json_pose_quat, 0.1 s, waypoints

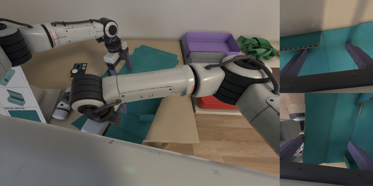R 256 133 80, 6 -1 -100, 97 -23 6, 127. L 554 187 16, -4 -16 -99, 97 -23 0, 110. Base. Head 12 58. Camera 135 14 544, 52 11 -85, 21 -98 0
{"right": {"position": [0.256, 0.133, 0.080], "rotation": [0.025, 0.783, 0.622, 0.020], "gripper": 0.127}, "left": {"position": [0.554, 0.187, 0.016], "rotation": [0.052, 0.780, 0.620, -0.065], "gripper": 0.110}, "base": [0.000, 0.000, 0.000], "head": [0.208, 1.012]}

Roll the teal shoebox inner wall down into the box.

{"right": {"position": [0.280, 0.129, 0.114], "rotation": [0.021, 0.784, 0.620, 0.018], "gripper": 0.126}, "left": {"position": [0.553, 0.187, 0.005], "rotation": [0.056, 0.782, 0.618, -0.064]}, "base": [0.001, 0.000, 0.000], "head": [0.215, 1.009]}
